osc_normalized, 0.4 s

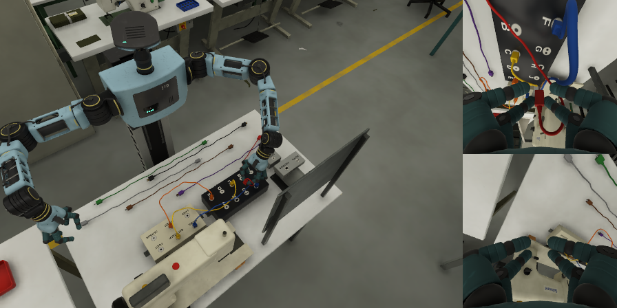R 390 -521 297, 21 15 -97, -57 82 0, 20, tips 19 -19 109, 19 18 108, -19 21 131, -19 -21 131. L 557 159 187, 7 -50 -86, 97 24 -5, 24, tips 19 20 109, 19 -20 109, -19 -14 129, -19 13 129. Base. Camera 959 -329 1306, -41 38 -83, 61 79 6

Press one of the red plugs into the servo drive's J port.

[0.000, 0.000, 0.000, 0.000, 0.000, 0.000, 0.63, 0.000, 0.000, 0.000, 0.000, 0.000, 0.000, 0.000, 0.000, 0.000, 0.000, 0.000, 0.000, 0.033, 0.033, -0.050, 0.008, -0.074, -0.069, 0.58, 0.000, 0.000, 0.000, 0.000, 0.000, 0.000, 0.000, 0.000, 0.000, 0.000, 0.000, 0.000, 0.000, 0.000, 0.000]
